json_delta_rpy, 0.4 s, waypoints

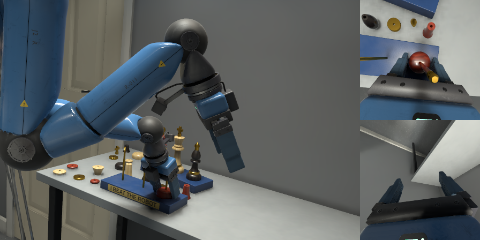R 375 -358 281, 41 -20 -89, 49 87 3, 94. L 498 7 48, 44 16 -88, 34 -94 0, 60. Base. Camera -95 -835 467, 58 79 -19, 81 -57 10

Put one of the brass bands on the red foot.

{"right": {"position": {"x": 0.1, "y": 0.0, "z": 0.0}}, "left": {"position": {"x": 0.1, "y": 0.0, "z": 3.0}, "rotation": {"roll": 0.0, "pitch": 0.1, "yaw": 0.0}, "grip": 0.72}, "base": {"forward": 0.1, "left": -0.2, "turn_left": 0.0}}
